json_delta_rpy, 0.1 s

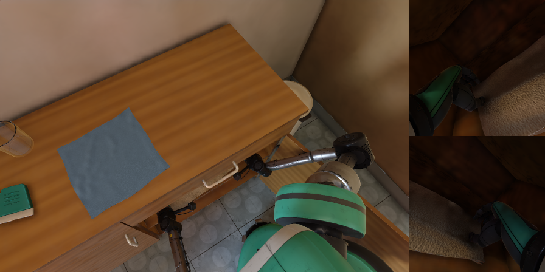R 367 -525 406, 29 -29 -91, 63 -66 41, 35, tips 15 22 124, 21 73 125, 4 72 125, -13 73 122, -27 75 110. L 628 -249 405, 26 -26 -93, -65 66 -37, 36, tips 15 -22 124, 21 -72 125, 4 -73 125, -13 -73 122, -28 -75 109. Camera 372 -41 1518, 11 -42 -90, -97 -24 -1

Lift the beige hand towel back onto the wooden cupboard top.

{"right": {"position": {"x": -3.0, "y": 2.9, "z": -1.1}, "rotation": {"roll": 0.8, "pitch": 1.0, "yaw": 0.0}, "grip": 0.39}, "left": {"position": {"x": -2.4, "y": 2.6, "z": -0.9}, "rotation": {"roll": 0.8, "pitch": 0.8, "yaw": 0.0}, "grip": 0.41}}
